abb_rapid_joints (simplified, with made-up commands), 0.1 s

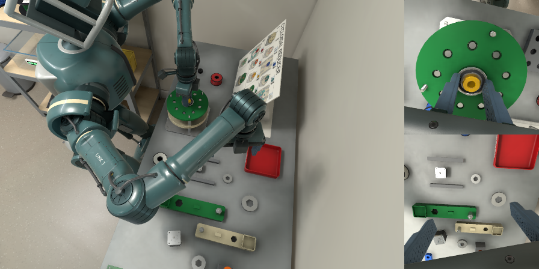R joints 118 56 -97 90 -74 106 -53, 464 -322 263, -1 0 -100, 100 -2 -1, 110. L joints 116 10 -107 108 111 -72 71, 347 -21 131, 1 0 -100, 33 94 0, 34. Torso joints 373. Base. Camera 330 -622 883, 7 50 -86, 100 -8 3
T_ROB_R: MoveAbsJ [117.9,55.6,-97.4,90.2,-74.0,106.0,-52.8], v10, fine, tool0;
T_ROB_R: g_MoveTo 110.0;
T_ROB_L: MoveAbsJ [115.9,10.3,-107.2,108.4,111.1,-71.5,71.5], v10, fine, tool0;
T_ROB_L: g_MoveTo 34.3;
Set_torso [373.2];
Set_base [0.0,0.0,0.0];

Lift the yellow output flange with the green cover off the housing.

T_ROB_L: g_MoveTo 14.3;
Set_base [-0.1,-0.1,0.0];
